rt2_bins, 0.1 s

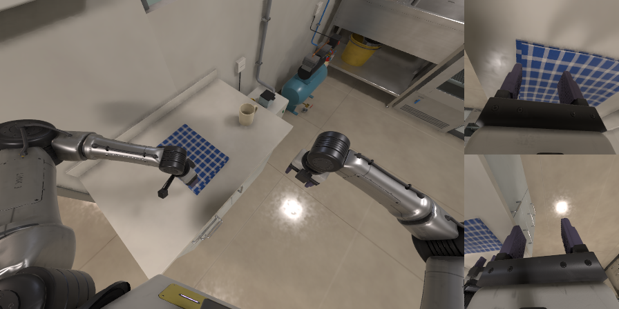R 447 -145 198, 0 0 -100, -38 -93 0, 64. L 347 253 81, 0 0 -100, 38 93 0, 64. Base. Head 18 64. Camera 219 19 697, 42 14 -90, 31 -95 0

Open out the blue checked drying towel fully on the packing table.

0 128 128 128 128 128 128 82 128 128 128 128 128 128 81 128 128 128 128 128
